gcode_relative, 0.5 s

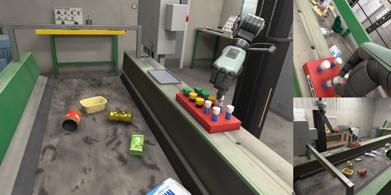R 522 475 301, 11 -10 -99, 82 57 3, 8, tips 19 37 148, 21 73 150, 8 54 76, -14 51 67. Base. Camera 997 1055 590, -29 -86 -41, -95 30 5

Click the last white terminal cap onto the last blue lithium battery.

G91 G1 X-0.1 Y1.7 Z-5.1 A0.0 B0.0 C0.0 S0.0
M100 (thumb) -0.5 -6.8 2.3
M100 (index) -0.8 6.6 2.0
